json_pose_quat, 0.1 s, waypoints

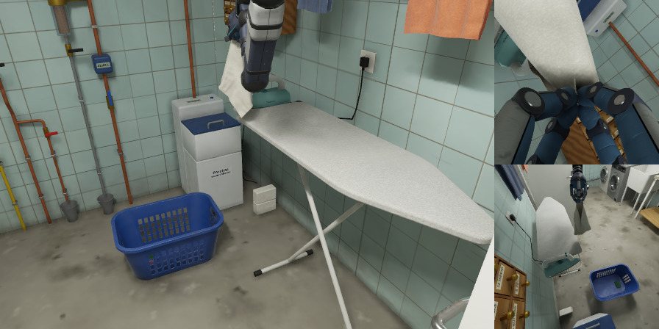R 232 440 1239, 37 69 -62, 22 59 78, 5, tips 0 -10 147, 10 0 147, 0 11 147, -9 1 146. Base. Camera -662 -754 1466, 54 70 -47, 79 -62 -2
{"arm": {"position": [0.232, 0.440, 1.239], "rotation": [0.123, 0.182, 0.883, 0.415], "gripper": 0.005, "thumb": [0.000, -0.010, 0.147], "index": [0.010, 0.000, 0.147], "middle": [0.000, 0.011, 0.147], "ring": [-0.009, 0.001, 0.146]}, "base": [0.000, 0.000, 0.000]}

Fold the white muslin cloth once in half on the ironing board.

{"arm": {"position": [0.233, 0.440, 1.239], "gripper": 0.000, "thumb": [0.000, 0.005, 0.138], "index": [-0.010, 0.000, 0.134], "middle": [0.000, -0.009, 0.135], "ring": [0.010, 0.000, 0.135]}, "base": [0.000, -0.001, 0.000]}
